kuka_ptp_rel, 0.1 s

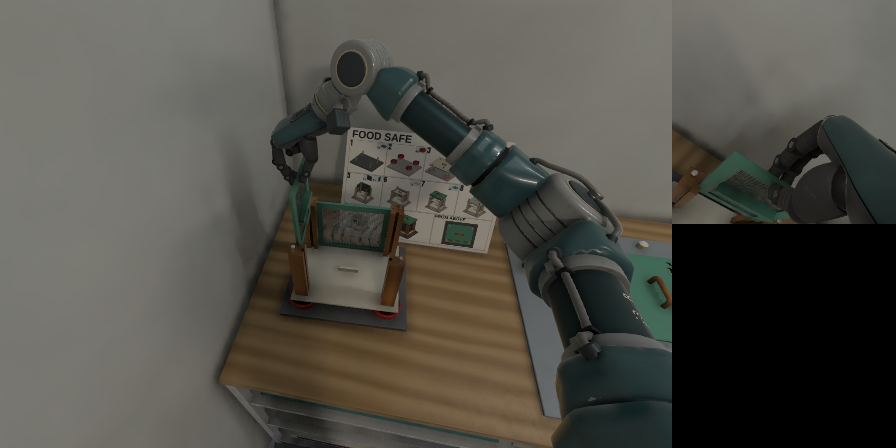R joints 75 25 -60 81 89 -77 -27, 596 23 343, 0 1 -100, 23 97 1, 1, tips 15 39 124, 23 54 125, 7 54 125, -10 43 56, -22 42 51. Torso joints 851. Base. Head -5 48. Camera 134 -9 721, 67 -5 -74, -8 -100 0

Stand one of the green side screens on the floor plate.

PTP_REL {A1 -0.53, A2 0.04, A3 -0.12, A4 0.05, A5 -0.28, A6 0.41, A7 -0.22}
GRIP(0.3)
